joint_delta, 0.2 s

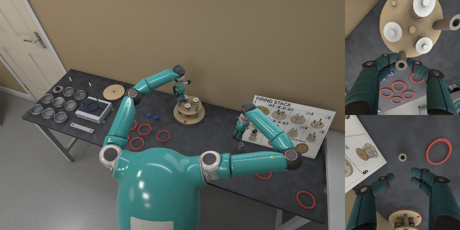R joints 113 119 -78 125 107 -86 -109, 373 -409 126, 0 0 -100, -79 62 0, 35, tips 0 -27 146, 12 26 147, -12 26 147. L joints 136 26 -88 52 -70 93 -90, 599 -39 159, -1 0 -100, -81 -58 0, 15, tips 0 17 145, 12 -16 147, -12 -15 146. Torso joints 339. Base. Camera -353 -151 1200, 62 11 -78, 11 -99 -5

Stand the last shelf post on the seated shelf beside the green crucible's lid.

R506540420517464553462499t500500500i500500500m500500500 L497499499498499499499485t500497499i500503499m500503499 T502 B500500500
